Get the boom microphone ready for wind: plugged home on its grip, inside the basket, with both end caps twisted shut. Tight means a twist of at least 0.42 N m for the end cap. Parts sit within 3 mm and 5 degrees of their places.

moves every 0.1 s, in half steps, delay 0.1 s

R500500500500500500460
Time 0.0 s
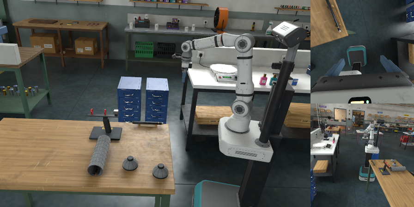C527 R557655649500600499519501598110e633575600

R492504497500500500460
R479514489500498500460
R462524483500496500460
R450532479500496500460
R440536474500496500462
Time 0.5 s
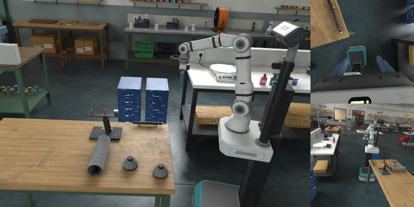C527 R552659647500600499517501599083e630576601

R433538470500496500500
R430540467500494500500
R429544465499494501500
R426546465499494501500
R422546467500494503500
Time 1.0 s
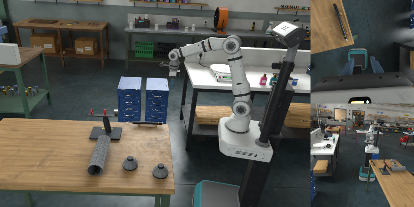C527 R536668640501600499513501599050e616580604

R420546465501494501500
R425544464500494500500
R426544462500494500500
R427546464499494501500
R426546465499494501500
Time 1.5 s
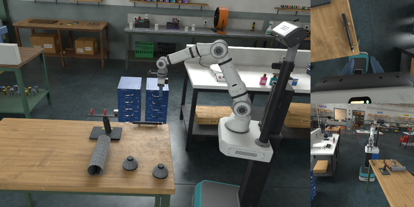C527 R515681630501600499507501600050e599587605

R424546470499494501500
R424546470501494501500
R426546471501494501500
R427544470
R430546470499496501500
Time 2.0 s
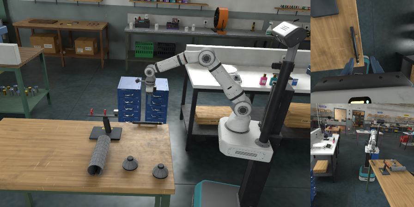C527 R495693622501600499502501600050e582599604

R434550471499496501500
R441554476499496501500
R450558479
R457560480501498501500
R465556483
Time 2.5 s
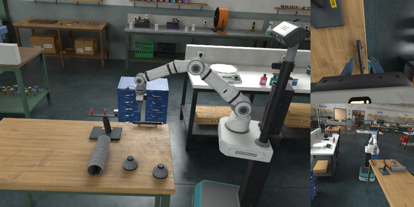C527 R480707616501600499499501600050e567615603

R474546486
R483528494
hold
R499500499
hold
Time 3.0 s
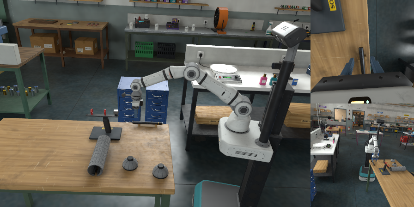C527 R475715614501600499499501600050e561624602

hold
hold
R500506500500500500492
R499516499
R499526499
R500532497
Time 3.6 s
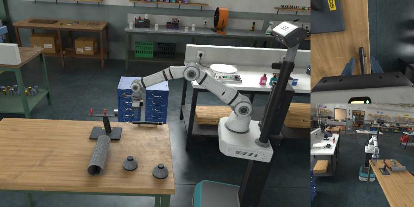C527 R475717613500600499499501600043e561624602

R501534499
R499536499
R499538499
R497538497
R500536497
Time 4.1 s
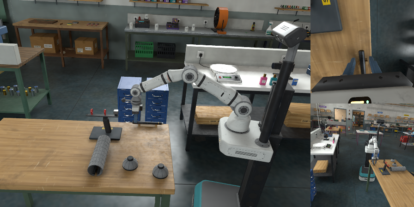C527 R475726613501600499499501600042e559629602

R503534497
R503528500
R501518501
R500510503
R501504501
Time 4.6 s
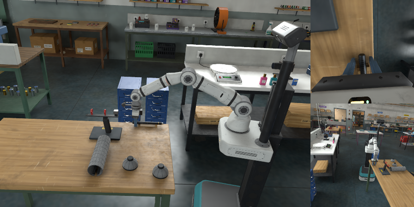C527 R475733613501600499499501600042e557632602

hold
hold
R500498500500500500460
R500500500500500500460
R500500500500500500460
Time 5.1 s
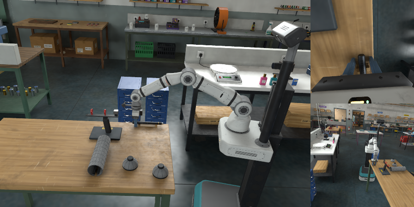C527 R475734613501600499499501600042e557633602

R500500500500500500460
hold
hold
hold
hold
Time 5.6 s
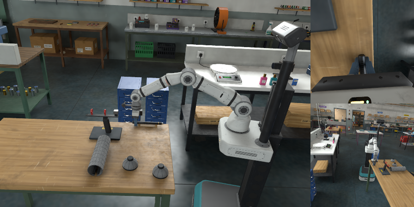C527 R475734613501600499499501600018e557633602

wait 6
R500494500
R500482500e500482500
R503462500e500462500
R503448500e500452500
R503444500e503452500
R500450500e500456500
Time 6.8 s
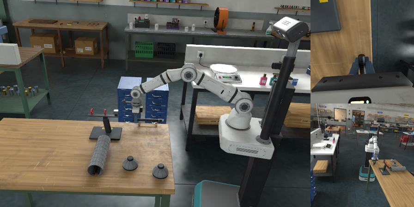C527 R475726613500600499499501600018e557626602

R500460500e499460501
R500476500e496474501
hold
hold
hold
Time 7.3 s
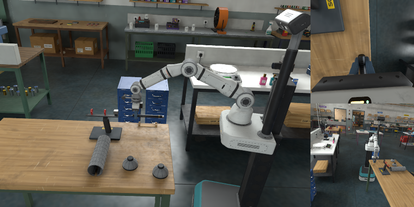C527 R475720613500600499499501600018e557618602

hold
R503494500
R508482503
R515464508
R522448515
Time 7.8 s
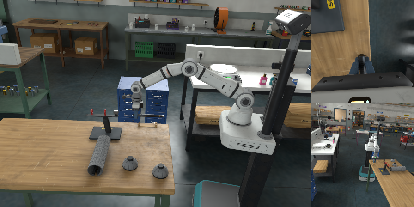C527 R476718613500600499499501600018e557617602

R525440518
R533436524500504497500
R542434527500508497500
R547438532499512499500
R550446535499516499500
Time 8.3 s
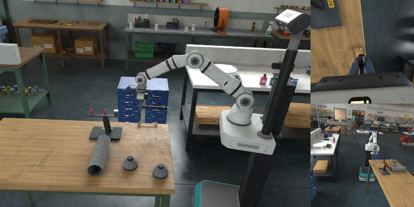C527 R484702619500600499503501600018e565604604

R554460537500522497500
R558470536501526499500
R564480539501530499500
R567486542499532499500
R568488546499534499500
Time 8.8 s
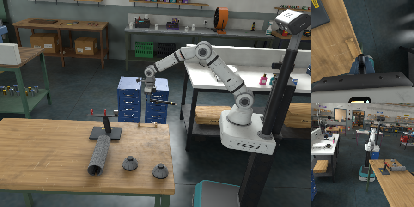C527 R498694628500600499524501597018e576591608

R568488546500534497500
R568486543501532499500
R567486539501532499500
R565488537499532499500
R567488539499532499500
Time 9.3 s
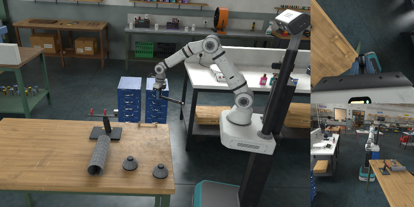C527 R514692638500600499549501587018e587582612

R564488541499534499500
R564486541501534499500
R565486543500532497500
R569488544500532497500
R568488543499534499500
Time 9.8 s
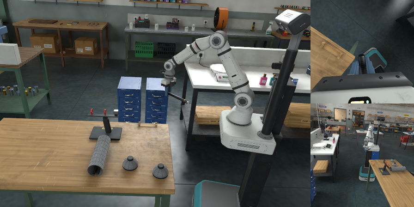C527 R530689649500600499572501569018e598576615

R565490540500534500500
R567488539500532500500
R568488537499532499500
R570488539499532499500
R567488542500534497500
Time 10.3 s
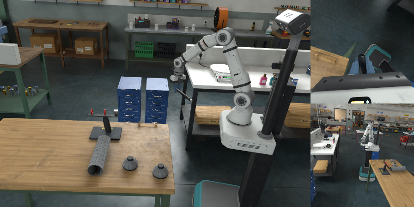C527 R548687659499600499589501545018e608571617

R565488540501534499500
R565488537500532500500
R564488539500532500500
R564488541499532499500
R562488543499534499500
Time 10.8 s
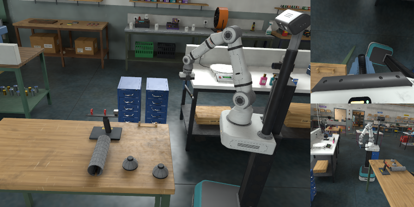C527 R565684670499600500599501517018e618568618

R563486540499532499500
R561484536500530500500
R554486531500528500500
R544492527500522500500
R533496521499516499500
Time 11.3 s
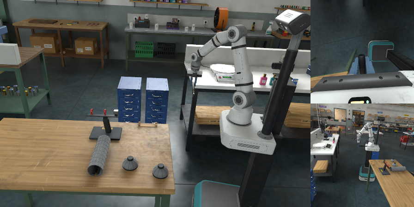C527 R581680680499600500599501487018e625566620

R518498510
R507498504500504500500
R500498500
hold
hold
B500500494
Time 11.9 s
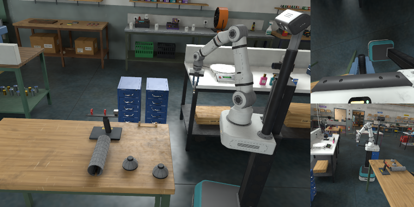C527 R585680682499600500598501481018e627566620

B501500484
B503500470
R501498501 B504500454
B504500438
R503498500 B505499424
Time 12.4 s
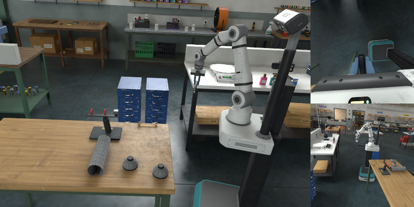C527 R588680686499600500597501477018e627566622

R503498500 B507498413
R500502503 B507498403
B507498393
R504496496 B507497388
B509493389
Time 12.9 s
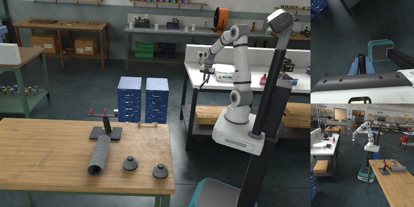C527 R612680700499600500588501453018e633566628

B509493389
B506496393
B506493396
B508488412
B506490423
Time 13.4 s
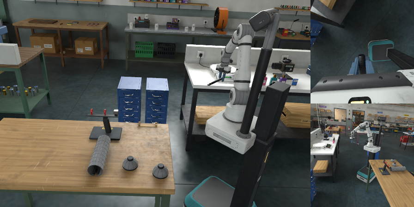C527 R643679709499600501572502430018e643566636

B504492430
B505488443
R498502504499500501500 B504486458
R498506510 B501488469
B500487480
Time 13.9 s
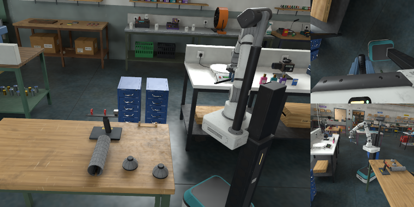C527 R665681714499600500556501417018e650566639

B500486491
R498502504 B503486496
B506486498
B510486503
B514486508
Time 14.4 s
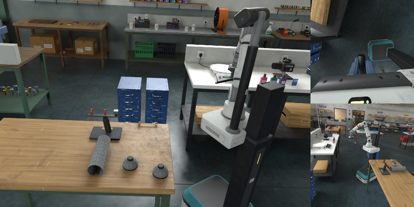C527 R669680714499600500552501415018e651566641

B518487513
B522487516
B525488518
R500498500 B529488518
B532489518
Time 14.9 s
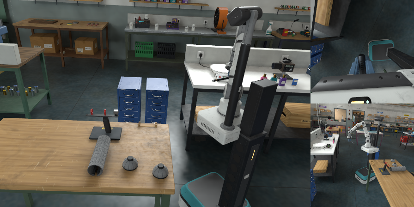C527 R664680724499600500551501414018e647566650

B535489519
B538490519
B541490519
B544491519
B547492520
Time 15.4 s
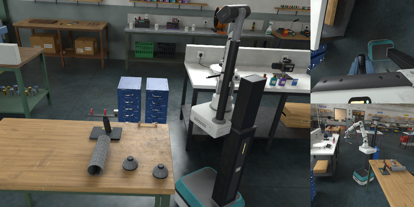C527 R654680741499600500551501414018e637566667

B549493520
B551493520
B552494520
R499498501 B554495521
B555496521
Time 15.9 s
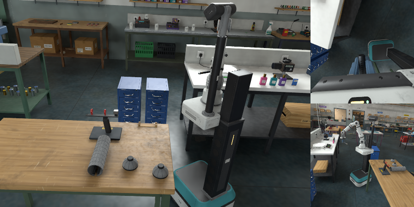C527 R641680764499600500551501414018e624566689

B556497521
B557498522
B557498522
B557499522
B557500522
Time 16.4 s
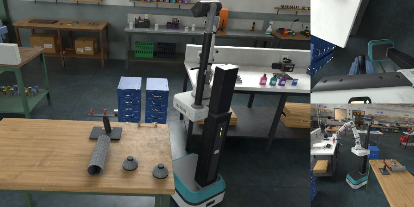C527 R626680789499600500551501414018e609566714

B557501523
B556502523
B555503521
B554504519
B553504516
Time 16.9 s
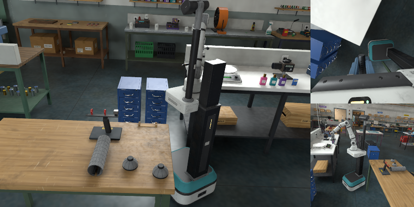C527 R609680814499600500552501415018e594566739

R500500500 B550505513
B548505510
B546505506
B544505502
B542505498
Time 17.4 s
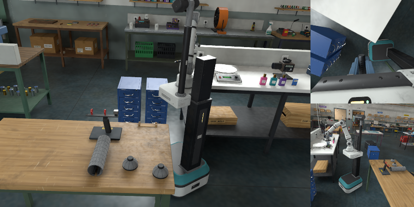C527 R592680836499600500555501417018e579566761

B539505495
B535505492
B532505490
B529505488
B525505486
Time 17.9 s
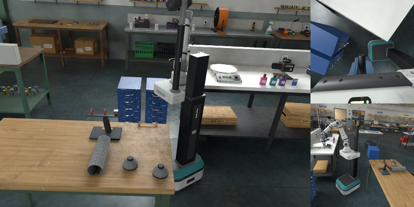C527 R580680852499600500557501418018e567566777

B521505485
B518505485
B515505485
B512505485
B508504486
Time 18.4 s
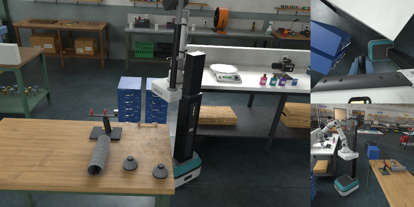C527 R575680859499600500557501418018e561566785

hold
B504504493
B506503501
B508503508
B510503516
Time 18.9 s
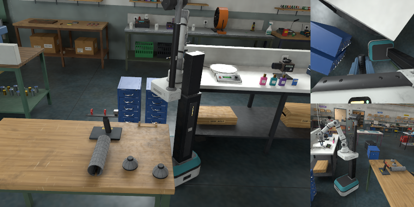C527 R575680860499600500556501417018e561566787

B513504524
R499498499 B516504531
R496500501 B518504535
B520504539
B522505543
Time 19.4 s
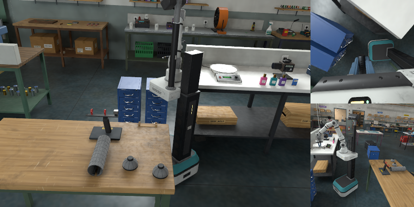C527 R562680866499600500562501421018e553566792

B525505545
B527505547
B529505551
B531506555
R496498498 B533506559
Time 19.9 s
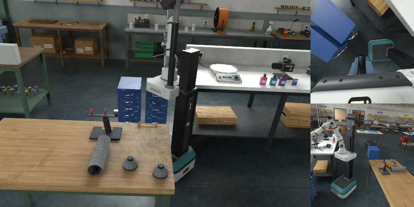C527 R531680875499600500575501434018e537566799

B535507564
B536507569
B537507575
B538508577
B540510579
